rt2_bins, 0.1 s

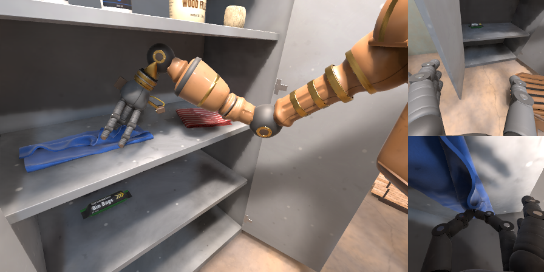R 707 -357 831, 57 24 -79, -43 90 -3, 0, tips 0 -13 144, 23 87 140, 0 4 142, -23 88 140. L 404 342 642, 42 -80 -42, -89 -46 -1, 126, tips 0 76 145, 23 -74 147, 0 -74 147, -23 -74 147. Camera 435 136 1074, 2 -89 -46, -100 -5 7

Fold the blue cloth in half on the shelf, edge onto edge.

0 132 129 128 131 131 117 200 128 127 128 128 128 128 128 130 128 128 128 128 128 128 128 128 128 128 0 128 128 128 128 128 128 128 128 128 128 128 128
